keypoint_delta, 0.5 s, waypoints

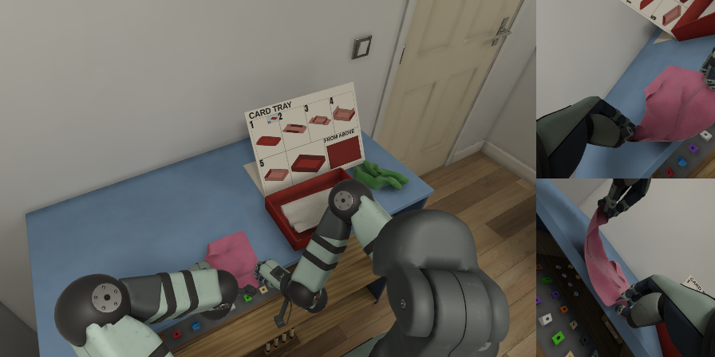R -18 901 504, -32 89 33, -61 -46 65, 0, tips 13 38 102, 18 48 104, 4 50 104, -11 46 102. L -154 821 446, -10 98 18, 45 21 -87, 0, tips 11 -39 102, 15 -43 105, 3 -46 104, -11 -40 102. Base. Camera 911, 0 71 71, 100 0 0

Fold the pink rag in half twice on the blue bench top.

R493461504514507491514509493t501507497i499493497m500499499r500501500 L497486495499500499497500497t504488494i501512495m501503498r500500500 B499500500
